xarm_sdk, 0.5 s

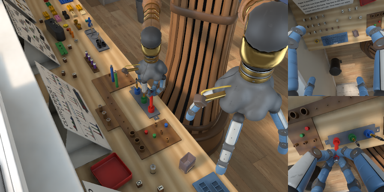R 510 -25 140, 0 0 -100, -100 7 0, 9, tips 0 -13 178, 14 0 179, 0 16 179, -14 0 179. L 849 360 480, 0 0 -100, 0 -100 0, 195, tips 0 110 179, 110 0 179, 0 -110 179, -110 0 179. Camera 1302 361 1020, -61 -33 -72, -45 89 -2
right.set_servo_cartesian([509.9, -24.5, 140.3, -179.8, 0.2, -94.0])
right.set_gripper_position(40)
right.move_thumb(0.0, -12.7, 178.3)
right.move_index(14.3, 0.1, 178.8)
right.move_middle(-0.3, 16.0, 178.5)
right.move_ring(-13.7, -0.2, 178.9)
left.set_servo_cartesian([848.6, 359.6, 480.2, -180.0, 0.1, 0.0])
left.set_gripper_position(850)
left.move_thumb(0.0, 109.8, 178.8)
left.move_index(109.8, 0.0, 178.8)
left.move_middle(0.0, -109.8, 178.8)
left.move_ring(-109.8, 0.0, 178.8)

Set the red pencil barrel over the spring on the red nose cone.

right.set_servo_cartesian([509.8, -24.8, 138.5, -179.8, 0.1, -119.5])
right.set_gripper_position(0)
right.move_thumb(0.0, -4.2, 173.3)
right.move_index(-3.2, 3.1, 168.3)
right.move_middle(0.7, -2.5, 167.0)
right.move_ring(4.3, 2.8, 167.9)
left.set_servo_cartesian([848.6, 359.4, 480.3, -179.9, 0.1, 0.0])
